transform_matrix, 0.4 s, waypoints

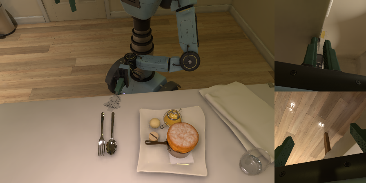R 400 -105 284, 0 0 -100, 0 100 0, 110. L 458 234 3, 91 42 0, 0 0 100, 13. Camera 825 687 684, -47 -43 -77, -65 76 -2
right matrix: -1.000 0.000 0.000 0.400 0.000 1.000 0.000 -0.105 0.000 0.000 -1.000 0.284; gripper: 0.110
left matrix: -0.416 0.001 0.909 0.458 0.909 0.001 0.416 0.234 -0.001 1.000 -0.002 0.003; gripper: 0.013

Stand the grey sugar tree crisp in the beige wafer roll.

left matrix: -0.415 0.002 0.910 0.458 0.910 0.001 0.415 0.234 0.000 1.000 -0.003 0.003; gripper: 0.007
